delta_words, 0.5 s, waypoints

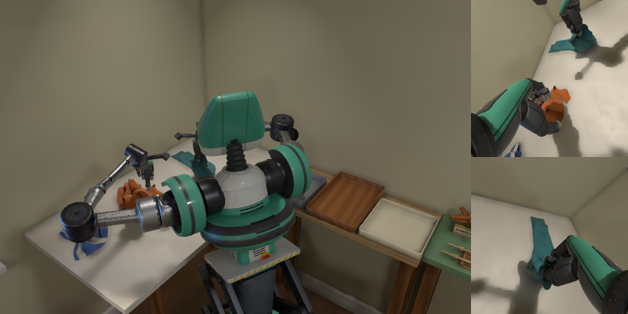R -170 962 1598, 0 100 2, -20 -2 98, 1, tips 16 32 125, 22 48 125, 3 48 126, -12 47 122, -28 87 110. L -347 939 1371, 0 100 0, 8 0 -100, 54, tips 15 -12 124, 21 -81 125, 4 -82 125, -13 -82 122, -28 -84 109. Base. Camera 1072, 0 51 86, 100 0 0

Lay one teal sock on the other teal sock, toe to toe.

R left 35 up 5 away 93 tipnear 1 ccw 19 close 1t505541479i496477488m502488493r500500500l500502500 L right 0 close 1t500500500i500500499m500500500r500500499l501500500 B500500500
